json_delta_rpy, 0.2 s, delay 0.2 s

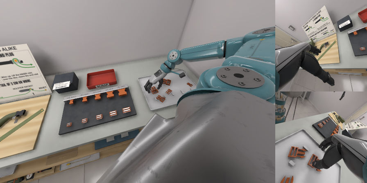R 298 -425 45, 0 0 -100, 48 88 0, 53, tips 15 13 125, 23 81 125, 6 81 125. L 461 226 226, 0 0 -100, -100 0 0, 96, tips 15 12 123, 21 -106 124, 4 -106 125. Base. Head -49 52. Camera 110 -57 525, 41 -47 -78, -75 -66 0

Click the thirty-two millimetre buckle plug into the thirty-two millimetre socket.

{"right": {"position": {"x": -0.1, "y": -1.3, "z": -0.6}, "grip": 0.56}}
